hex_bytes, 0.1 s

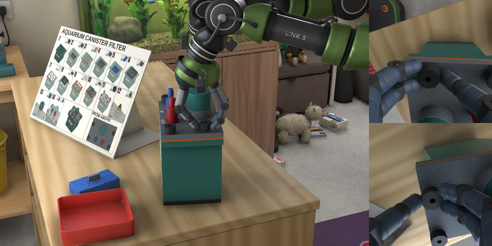R 26 460 1233, -5 99 -13, 1 -13 -99, 18, tips 0 -17 144, 12 17 145, -12 19 146. L 35 463 1055, 13 99 5, -99 13 4, 20, tips 0 19 145, 12 -18 147, -12 -19 147. Base. Camera 672, -1 40 92, 100 2 0

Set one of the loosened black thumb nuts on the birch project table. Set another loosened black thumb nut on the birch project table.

8008008007EA831676EEB8008807BB8007A17D38007A07D48077FD8017EA7CD670E9980079C7CE80083F7DA80083D7DB800800800
